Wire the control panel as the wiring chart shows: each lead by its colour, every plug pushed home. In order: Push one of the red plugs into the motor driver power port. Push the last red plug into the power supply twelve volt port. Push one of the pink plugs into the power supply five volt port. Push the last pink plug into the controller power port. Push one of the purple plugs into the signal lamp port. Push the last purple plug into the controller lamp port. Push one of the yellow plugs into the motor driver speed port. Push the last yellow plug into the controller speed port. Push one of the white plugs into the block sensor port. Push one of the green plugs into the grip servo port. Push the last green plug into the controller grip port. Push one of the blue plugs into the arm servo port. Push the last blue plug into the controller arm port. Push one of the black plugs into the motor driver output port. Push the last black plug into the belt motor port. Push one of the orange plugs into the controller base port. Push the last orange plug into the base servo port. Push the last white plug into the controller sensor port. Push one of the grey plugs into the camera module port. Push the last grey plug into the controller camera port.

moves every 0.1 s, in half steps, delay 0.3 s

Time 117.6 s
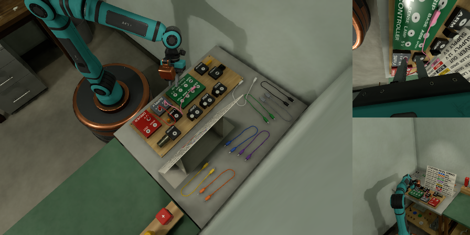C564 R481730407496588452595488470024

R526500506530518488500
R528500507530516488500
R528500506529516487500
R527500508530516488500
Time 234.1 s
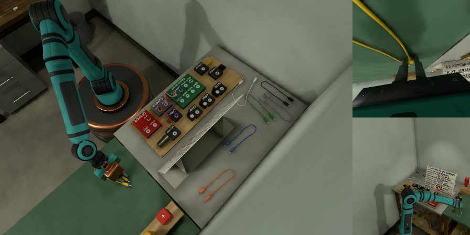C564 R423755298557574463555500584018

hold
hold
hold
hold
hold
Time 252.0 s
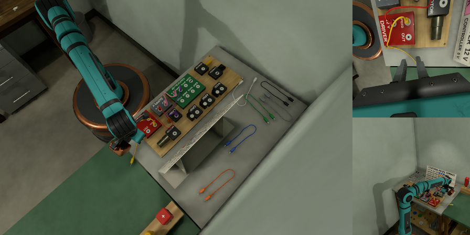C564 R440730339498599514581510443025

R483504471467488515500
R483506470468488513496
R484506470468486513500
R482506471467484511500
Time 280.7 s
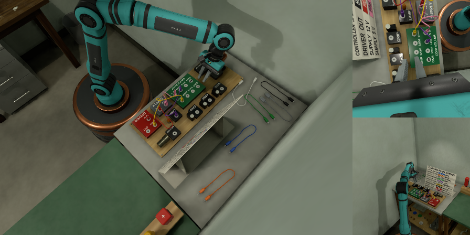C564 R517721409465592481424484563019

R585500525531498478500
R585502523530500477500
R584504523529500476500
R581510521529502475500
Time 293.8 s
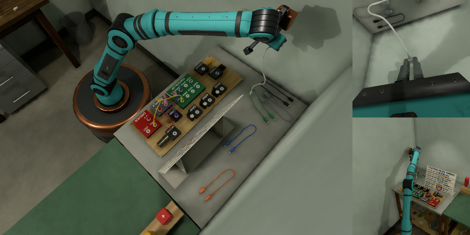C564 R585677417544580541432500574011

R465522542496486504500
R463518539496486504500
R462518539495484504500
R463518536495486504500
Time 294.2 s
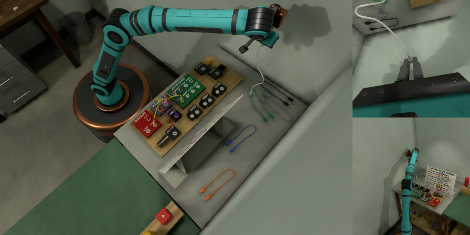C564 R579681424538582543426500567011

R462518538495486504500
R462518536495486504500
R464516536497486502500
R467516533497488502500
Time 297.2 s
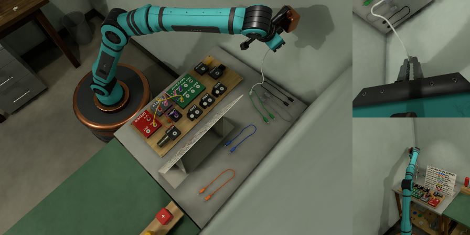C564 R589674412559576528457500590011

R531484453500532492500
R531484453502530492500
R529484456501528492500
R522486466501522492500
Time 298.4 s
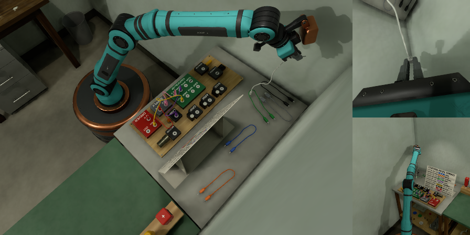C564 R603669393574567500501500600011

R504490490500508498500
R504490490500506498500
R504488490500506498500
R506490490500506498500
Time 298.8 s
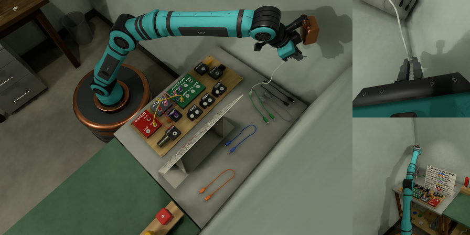C564 R604668393574567499501500600011

R505490490500508498500
R505490490500508498500
R505490490498506498500
R505492490498506498500
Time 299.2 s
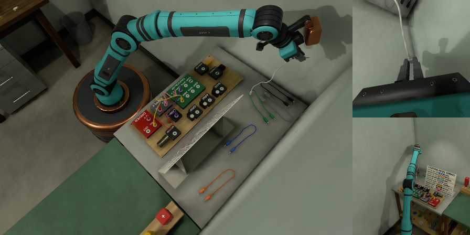C564 R605667390575566496506499600011

R505492489500506498500
R505490489500508498500
R505490489500508498500
R505490491500506498500
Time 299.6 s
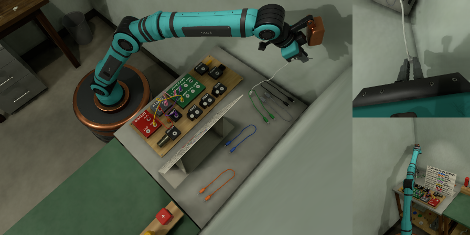C564 R607666389575566493510500600011

R503490492500506498500
R502490490500506498500
R504490489500508498500
R505490491500508498500
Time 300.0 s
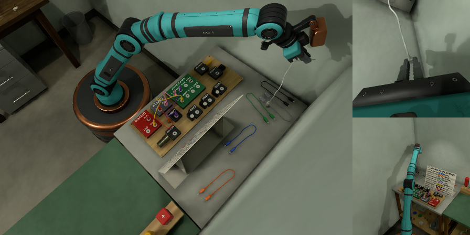C564 R608665386575565489515500599011

R506492491
R504490491500506498500
R504490489500506498500
R504490489500508498500
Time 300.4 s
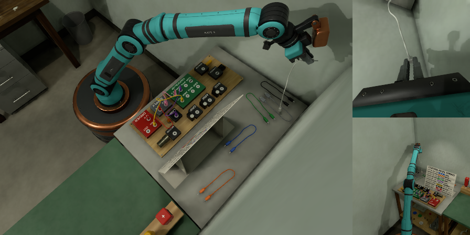C564 R609664385575564486519500598011

R504490489500508498500
R504490491
R502492493500504500500
hold
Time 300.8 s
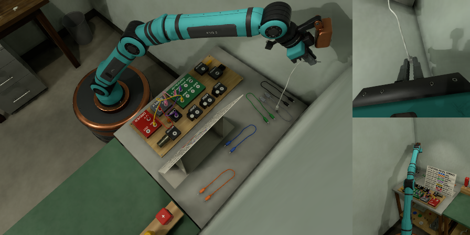C564 R611663382575564483523500597011

hold
hold
hold
hold
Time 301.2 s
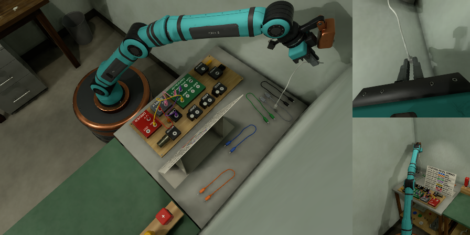C564 R612662381575563480526499597011

R496496501
hold
hold
hold
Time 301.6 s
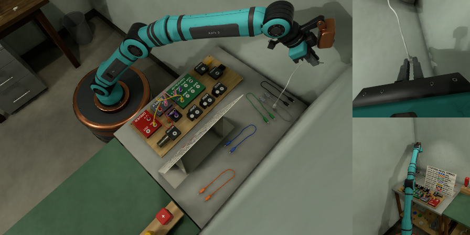C564 R612662381575563480526499597011

hold
hold
hold
hold
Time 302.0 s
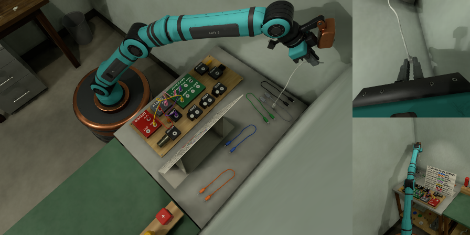C564 R612662381575564480526499597011

hold
hold
hold
hold
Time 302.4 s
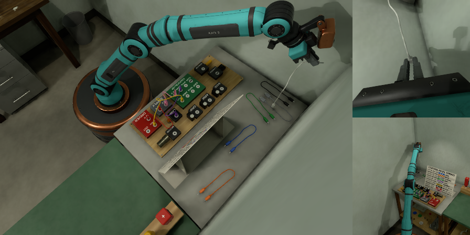C564 R612662381575564480526499597011

hold
hold
hold
hold
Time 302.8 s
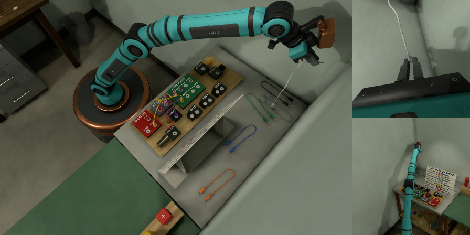C564 R612662381575564480526499597011

hold
hold
hold
hold
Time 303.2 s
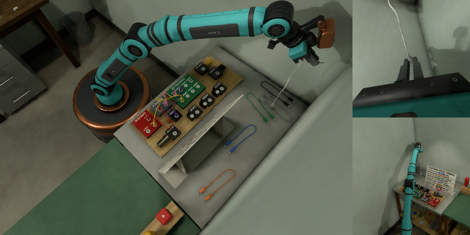C564 R612662381575564480526499597011

hold
hold
hold
R495496503498498501500
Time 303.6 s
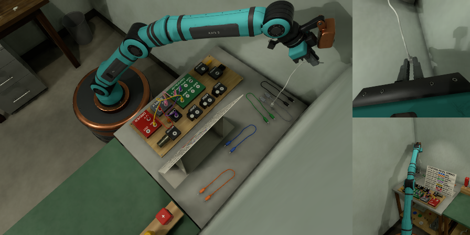C564 R612662381575564480526499597011

R491494506494496502500
R484494510491492505500
R479492516487488507500
R474492519484484512500
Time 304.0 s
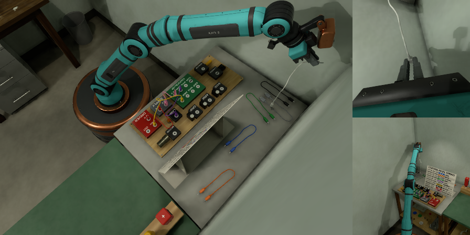C564 R612662381575564480526500597011

R470492523481480515500
R465490527479476516500
R460490531477472518500
R457488531476470519500
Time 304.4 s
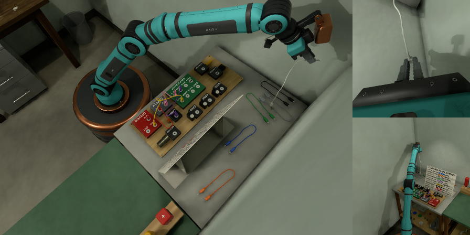C564 R609662384573566481517510598011

R458492531475470520500
R458490532474470518500
R458490534475470519500
R458490534476470518500
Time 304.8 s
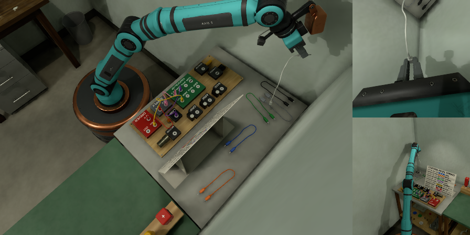C564 R603661388569570483501523597011

R458490532477470518500
R460492532478468517500
R461492532478468518500
R462494533478468519500
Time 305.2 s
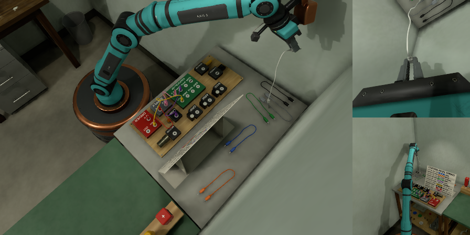C564 R595660395563576484476539589011

R460494534478468519500
R462498536479466518500
R461498537481466518500
R462498536481466518500
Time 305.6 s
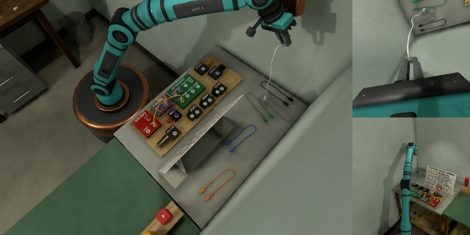C564 R589659401557580484455547576011

R462500536481466518500
R464500537481466518500
R465500539481466518500
R464500539482466520500
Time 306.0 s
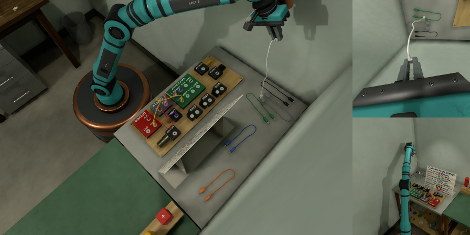C564 R582659407551585485434549557011

R464502537481466520500
R462500536483466519500
R462500536483464517500
R465498536484464517500
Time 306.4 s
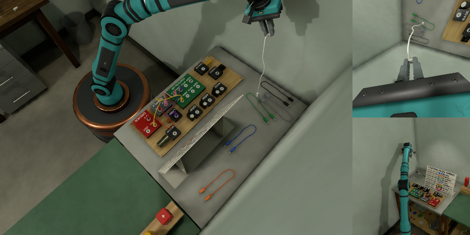C564 R576660414544588485419547535011

R468500532485464518500
R474500530485464518500
R476502528485464519500
R478500526486464518500
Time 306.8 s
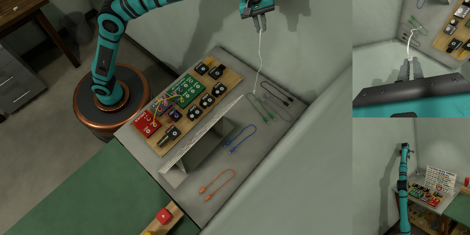C564 R570660420538591485409539510011

R479500523487464519500
R481500520488464519500
R482500519488464518500
R482502520489464520500
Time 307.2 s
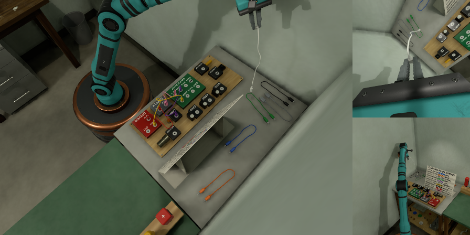C564 R566661425531594484405528485011

R481502519490462520500
R482502519489466517500
R483500518491468516500
R483498520493474512500
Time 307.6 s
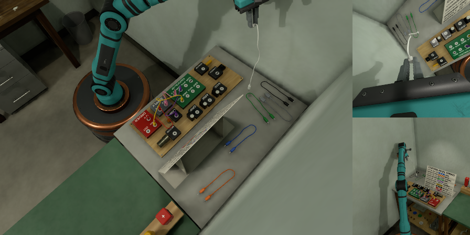C564 R564662428523596483409515462011

R483500520496480511500
R484500518496486507500
R486500517497492505500
R487498515499496502500
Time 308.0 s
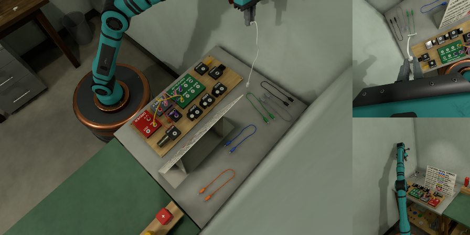C564 R562662431518597482416505446011

R490500513
hold
R494496505
hold
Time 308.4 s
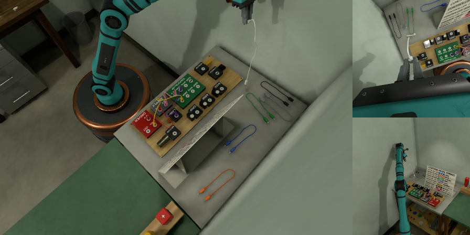C564 R559663435515597481420501440011

hold
hold
hold
hold
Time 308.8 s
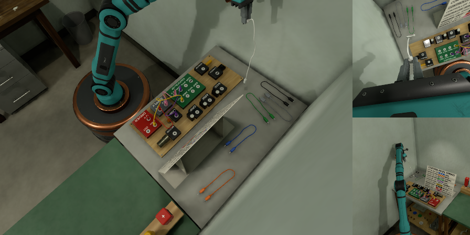C564 R559663436515597481420501440011

hold
hold
hold
hold
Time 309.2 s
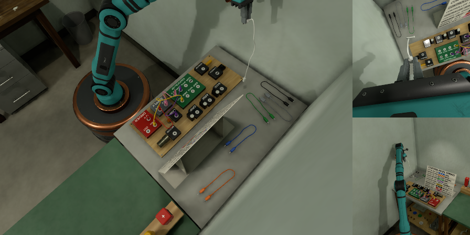C564 R559663436515597481420501440011

hold
hold
hold
hold
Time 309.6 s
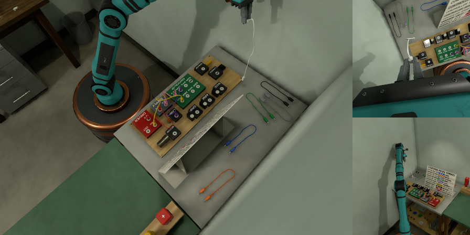C564 R559663436515597481420501440011

hold
hold
hold
hold
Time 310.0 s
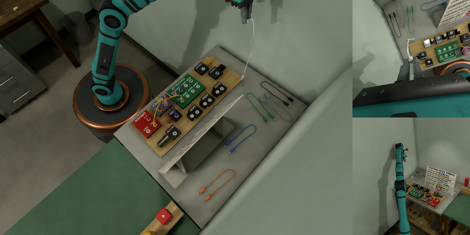C564 R559663436515597481420501440011

hold
hold
hold
hold
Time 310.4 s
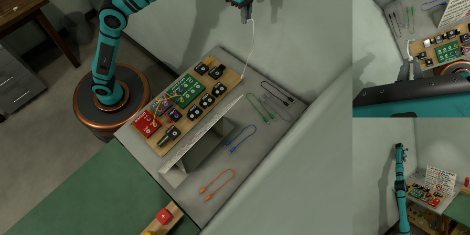C564 R559663436515597481420501440011

hold
hold
hold
hold
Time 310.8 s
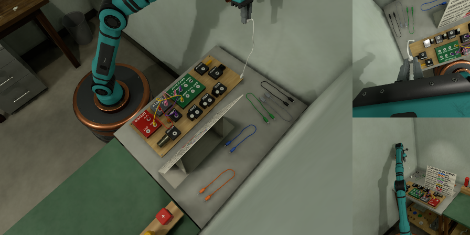C564 R559663436515597481420501440011

hold
hold
hold
hold
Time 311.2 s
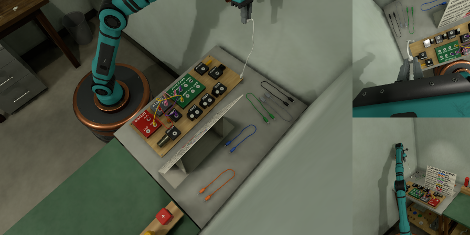C564 R559663436515597481420501440011

hold
hold
hold
hold
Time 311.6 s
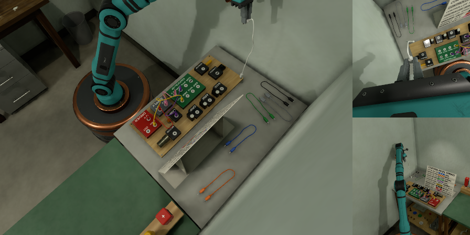C564 R559663436515597481420501440011

hold
hold
hold
hold
